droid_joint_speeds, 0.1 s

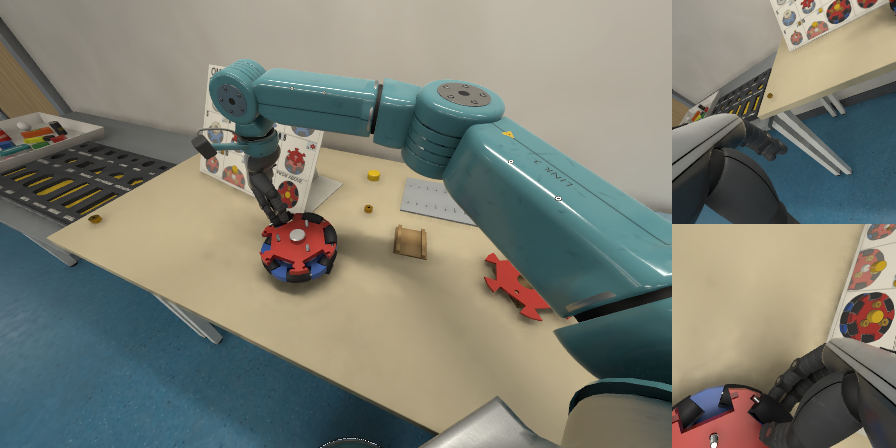R joints 114 10 -91 67 93 -95 41, 559 -56 75, -53 -22 -82, 80 18 -57, 20, tips 14 29 124, 24 64 125, 6 64 126. L joints -5 65 79 131 99 -112 13, 313 440 173, 0 0 -100, -99 17 0, 96, tips 15 13 123, 24 -101 126, 6 -106 125. Torso joints 177. Base. Head -23 44. Camera 202 -31 382, 66 -27 -70, -38 -92 0

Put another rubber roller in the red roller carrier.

[0.07, 0.04, -0.18, 0.04, 0.16, 0.15, -0.01, 0.95, 0.009, 0.004, -0.001, 0.000, 0.000, 0.000, 0.001, -0.012, -0.001, 0.00, 0.01, 0.01, 0.00, 0.01, 0.00, 0.01, 0.00, 0.000, 0.000, 0.000, 0.000, 0.000, 0.000, 0.000, 0.000, 0.000, -0.003, 0.000, 0.000, 0.00, 0.00, 0.00]
